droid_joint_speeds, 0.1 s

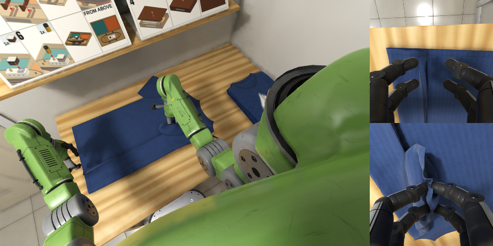R joints 0 -4 30 75 135 127 157, 483 -200 890, -1 0 -100, 92 -39 -1, 0, tips 18 -9 144, 18 6 143, -18 7 143, -18 -7 144. L joints 10 8 27 66 129 135 -64, 509 276 910, -9 0 -100, 99 -6 -9, 38, tips 19 27 146, 18 -27 147, -18 -27 146, -18 27 146. Torso joints 835. Base. Camera 89 -32 1662, 40 -24 -89, -51 -86 0

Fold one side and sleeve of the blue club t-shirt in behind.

[0.09, 0.33, -0.21, -0.25, 0.12, -0.22, 0.31, 1.00, 0.000, 0.000, 0.000, 0.000, 0.000, 0.000, 0.000, 0.000, 0.000, 0.000, 0.000, 0.000, 0.00, 0.00, 0.00, 0.00, 0.00, 0.00, 0.00, 0.70, 0.000, 0.000, 0.000, 0.000, 0.000, 0.000, 0.000, 0.000, 0.000, 0.000, 0.000, 0.000, 0.000, 0.000, 0.000, 0.00]
